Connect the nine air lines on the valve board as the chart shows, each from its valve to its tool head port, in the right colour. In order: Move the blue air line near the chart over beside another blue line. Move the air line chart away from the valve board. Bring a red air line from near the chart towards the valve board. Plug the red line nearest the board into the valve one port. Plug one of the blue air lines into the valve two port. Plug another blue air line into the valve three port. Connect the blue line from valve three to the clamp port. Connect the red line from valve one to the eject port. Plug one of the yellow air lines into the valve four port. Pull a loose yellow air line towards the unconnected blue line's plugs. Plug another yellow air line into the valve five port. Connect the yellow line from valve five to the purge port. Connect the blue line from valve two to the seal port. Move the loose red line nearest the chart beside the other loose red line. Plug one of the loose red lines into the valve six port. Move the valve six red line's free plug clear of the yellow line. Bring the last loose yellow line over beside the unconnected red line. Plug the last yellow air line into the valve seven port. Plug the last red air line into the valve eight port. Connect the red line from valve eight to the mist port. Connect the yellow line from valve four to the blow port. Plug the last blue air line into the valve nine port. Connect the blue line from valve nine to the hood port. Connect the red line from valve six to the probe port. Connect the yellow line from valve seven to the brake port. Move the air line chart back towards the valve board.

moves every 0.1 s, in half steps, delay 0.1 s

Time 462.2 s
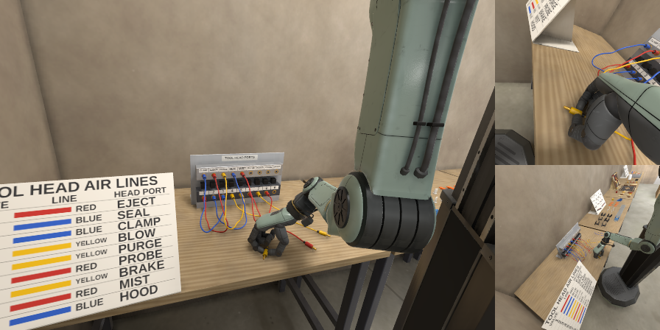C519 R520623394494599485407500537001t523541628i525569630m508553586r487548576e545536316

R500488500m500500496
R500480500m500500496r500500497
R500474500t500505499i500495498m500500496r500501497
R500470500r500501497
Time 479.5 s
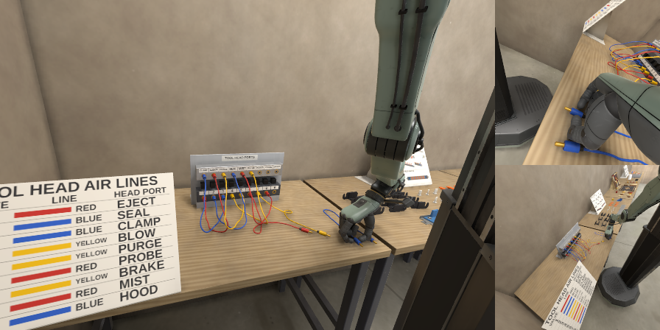C519 R602623414503599484401501486008t523538629i523576630m508553589r487548580e583521376

hold
Rt500503500i501495500
Rt499503500i500495500
Ri500495500
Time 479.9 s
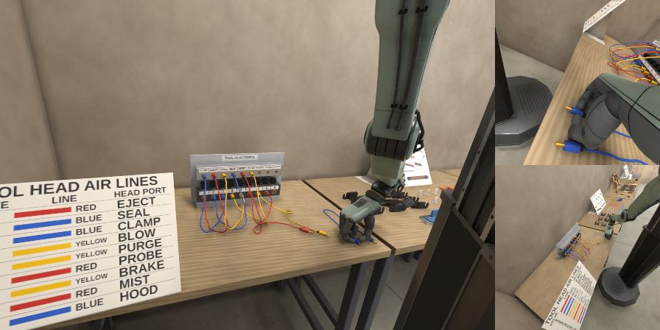C519 R602623414503599484401501486003t523540629i524572631m508553589r487548580e583521376

Rt500499499i500499499
Rt501501498i501498498m500500498r500500498
Rt501503497i501496497m500499496r500500496
Rt501505498
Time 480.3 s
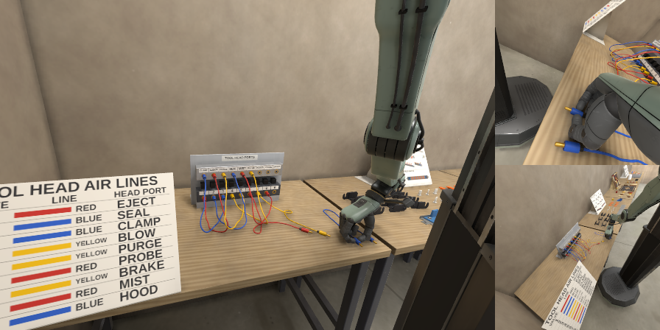C519 R602623414503599484401501486002t522540628i524570630m508553589r487548580e583521376

Rt500506498i500495498m500500496r500500496
R498494499m500500496r500500497
R498488499i501495498m500500496r500500497
R500482500m500500496r500500497
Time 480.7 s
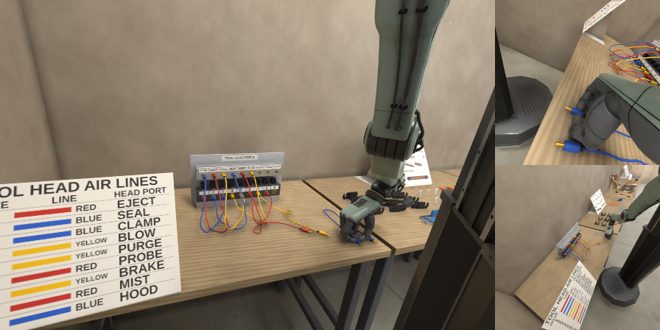C519 R602622414503599484401501486000t522541628i524569630m508552584r487549574e583521376

R500476500m500500496r500501497
R498470499
R498468499m500500497r500501497
R498474499
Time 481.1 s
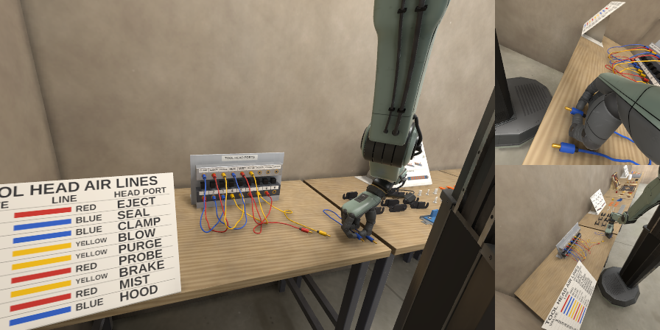C519 R602617414503599485401501486000t522541628i525569630m508552579r487549571e580524373

R500480500m500501498r500501497
R500490500
R500496500
Rt501505499m500501499r499501499
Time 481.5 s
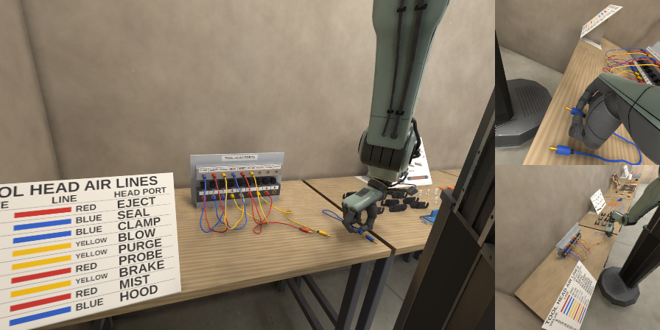C519 R601613414503599485401501486000t522541628i525569630m508553577r487550568e578526371

hold
R500498500500502500500
R497488501504510495500
R493478501511518490500
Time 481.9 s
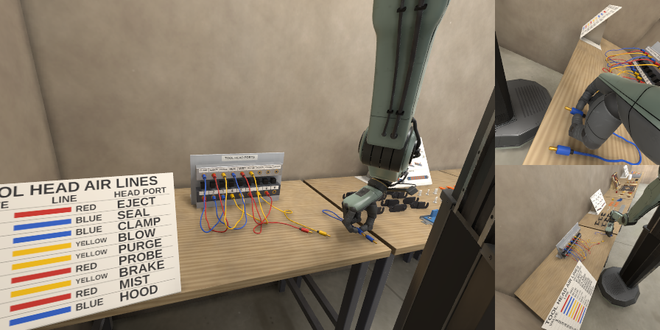C519 R601612414503599484401501486001t522542628i525569630m508554576r486551567e578526371

R490470502513520486500
R488460503513522486500
R488454503513524486500
R489448504511526485500
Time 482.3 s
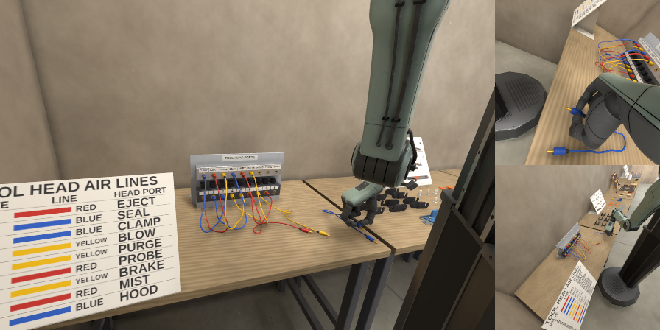C519 R600605415511599492401511502001t522542628i525569630m508554576r486551567e570532360

R490438506512528484500
R489428508512530484500
R492418507513532482500
R495410506512534479500
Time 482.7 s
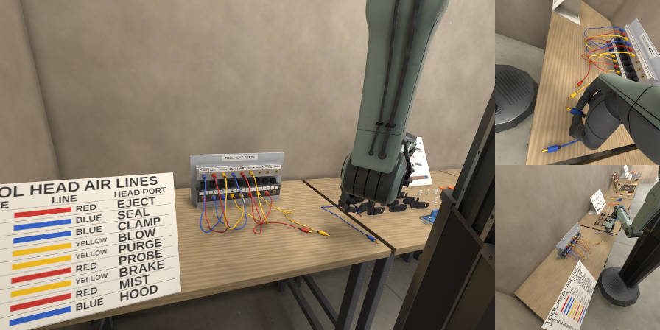C519 R598592417522598498405522524001t522542628i525569630m508554576r486551567e561536350

R496406503510538478500
R501402498511542477500
R506402492510544474500
R511402485511546472500
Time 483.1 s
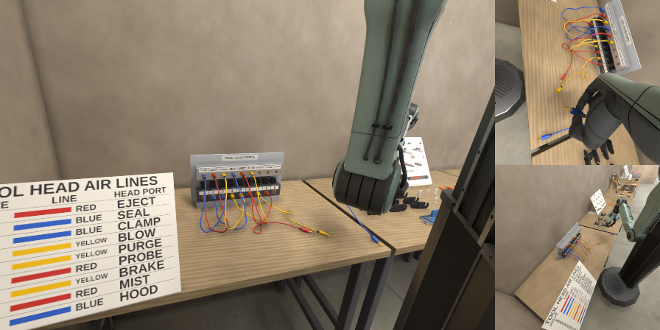C519 R598571417538593498421533552001t522542629i525569630m508554576r486551567e555537343

R515406483510548469500
R515408483511550468500
R512410488512552466500
R507416495512550466500
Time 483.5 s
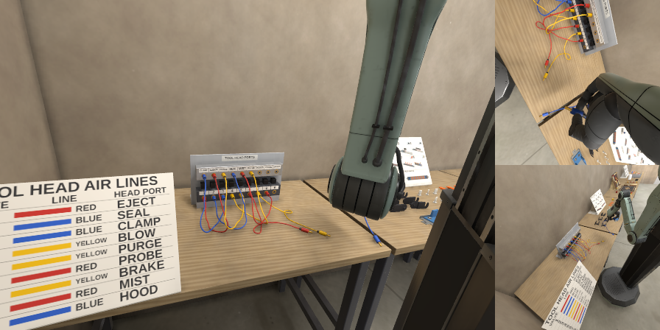C519 R602549413555583489454542579001t522542629i525569630m508554576r486551567e551537340

R502420501514548467500
R494426508516548468500
R483434512518546471500
R472446513521542475500
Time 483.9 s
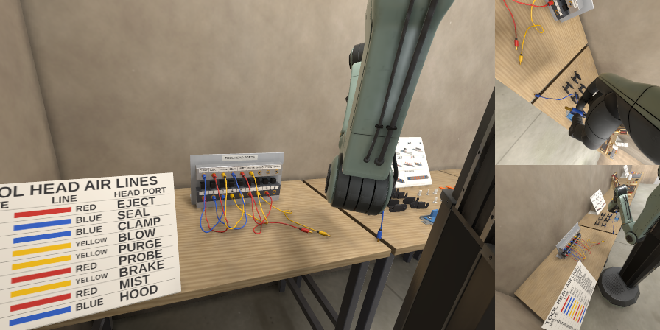C519 R603531412567569473497538592001t522542629i525569630m508554576r486551567e550537343

R462460511522538477500
R451476505525532481500
R442488501527528484500
R436496496530522488500
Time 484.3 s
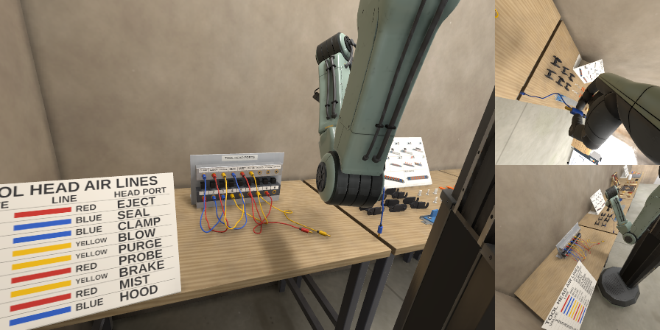C519 R595521414569564465530519594001t522542629i525569630m508554576r486551567e548537346

R429500495533516491500
R424500492534512494500
R423500490536506495500
R422500487535502497500
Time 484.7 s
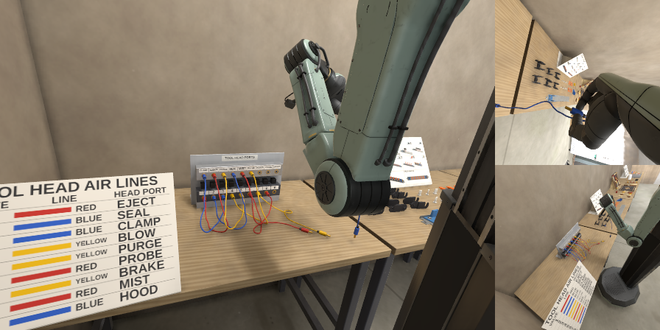C519 R579520414569567473543492590001t522542629i525569630m508554576r486551567e546538338

R424498488533498500500
R424496488534496503500
R423494485536494504500t502505497
R423492485535492506500
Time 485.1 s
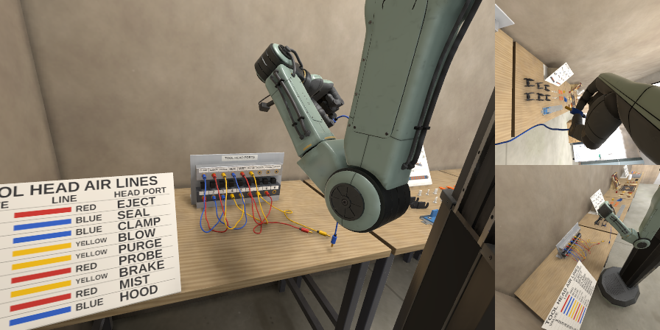C519 R561520412570571493542466584001t522542629i525569630m508554576r486551567e549538330

R418490485535488510500
R418490485535486515500
R423492485533486518500
R430496484530488521500
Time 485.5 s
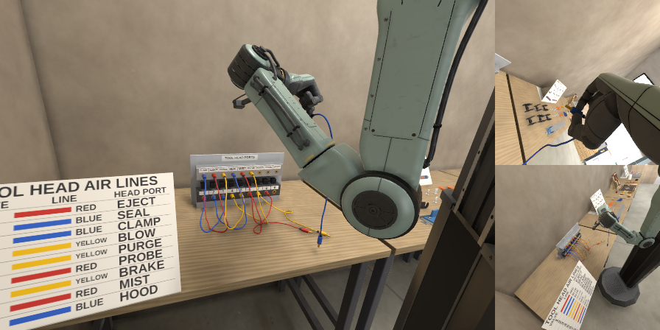C519 R543517410565573521538445575001t524542628i525569630m508554576r486551567e554537328

R440504487524490525500
R450512489519492525500
R461516494512494526500
R470520499507496528500
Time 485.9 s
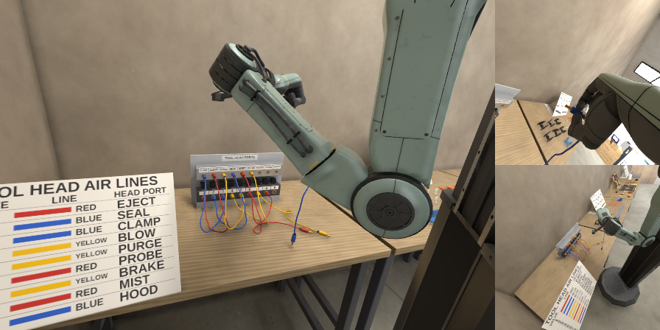C519 R529517407550576541542437565001t524542628i525569630m508554576r486551567e556537329

R480524508502498528500
R491526520498502528500
R500526533493504528500
R504526546490506526500
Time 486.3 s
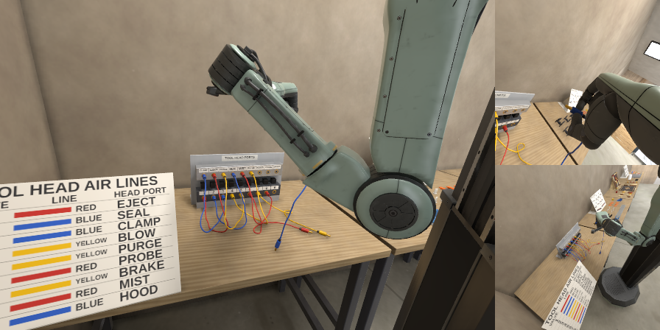C519 R523523409533583544554445564001t524542628i525569630m508554576r486551567e556537329

R508528557488506525500
R511528565488506525500
R514530573487506523500
R513532579488504521500
